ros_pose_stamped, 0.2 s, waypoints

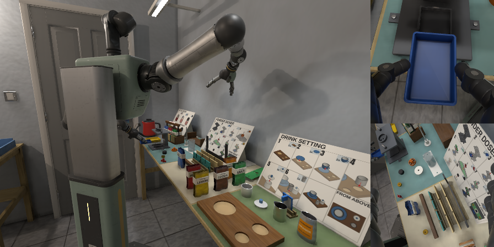R 433 -447 1304, 58 45 -68, 41 -88 -23, 126, tips 0 -75 145, 23 74 147, 0 74 147, -23 74 147. L 584 196 876, 54 -54 -65, -71 -71 -1, 52, tips 0 36 145, 23 -84 143, 0 -34 146, -23 -77 145. Base. Camera -671 -604 1296, 93 32 -19, 33 -95 -1
right_pose: {position: {x: 0.4328, y: -0.4468, z: 1.3039}, orientation: {x: -0.902, y: -0.155, z: -0.355, w: 0.188}}
right_gripper: {position: 0.1261}
right_thumb: {thumb_x: 0.0000, thumb_y: -0.0753, thumb_z: 0.1451}
right_index: {index_x: 0.0230, index_y: 0.0736, index_z: 0.1467}
right_middle: {middle_x: 0.0000, middle_y: 0.0736, middle_z: 0.1467}
right_ring: {ring_x: -0.0230, ring_y: 0.0736, ring_z: 0.1467}
left_pose: {position: {x: 0.5836, y: 0.1961, z: 0.8760}, orientation: {x: 0.837, y: -0.349, z: 0.390, w: 0.158}}
left_gripper: {position: 0.0520}
left_thumb: {thumb_x: 0.0000, thumb_y: 0.0360, thumb_z: 0.1446}
left_index: {index_x: 0.0230, index_y: -0.0837, index_z: 0.1433}
left_middle: {middle_x: 0.0000, middle_y: -0.0336, middle_z: 0.1461}
left_ring: {ring_x: -0.0230, ring_y: -0.0774, ring_z: 0.1451}
base: {forward: 0.0000, left: 0.0000, turn_left: 0.000}

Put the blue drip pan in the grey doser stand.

right_pose: {position: {x: 0.4329, y: -0.4472, z: 1.3038}, orientation: {x: -0.902, y: -0.156, z: -0.355, w: 0.188}}
left_pose: {position: {x: 0.5873, y: 0.1904, z: 0.8602}, orientation: {x: 0.838, y: -0.348, z: 0.390, w: 0.156}}
left_gripper: {position: 0.0375}
left_thumb: {thumb_x: 0.0000, thumb_y: 0.0187, thumb_z: 0.1407}
left_index: {index_x: 0.0230, index_y: -0.0882, index_z: 0.1402}
left_middle: {middle_x: 0.0000, middle_y: -0.0085, middle_z: 0.1391}
base: {forward: 0.0000, left: 0.0003, turn_left: 0.000}
